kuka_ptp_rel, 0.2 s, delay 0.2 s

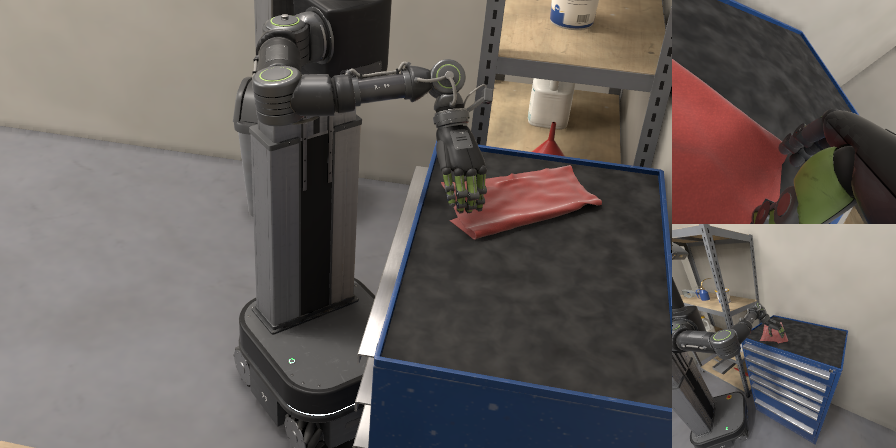R joints 93 39 95 104 -125 -89 80, 543 -42 1010, 3 0 -100, 96 -28 3, 55, tips 16 15 114, 25 86 113, 6 85 114, -11 86 111, -28 86 96. Torso joints 777. Camera 1634 -1031 1976, -68 44 -58, 53 85 2

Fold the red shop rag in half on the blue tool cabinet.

PTP_REL {A1 -0.36, A2 0.13, A3 -0.54, A4 0.11, A5 -0.44, A6 0.56, A7 0.36}
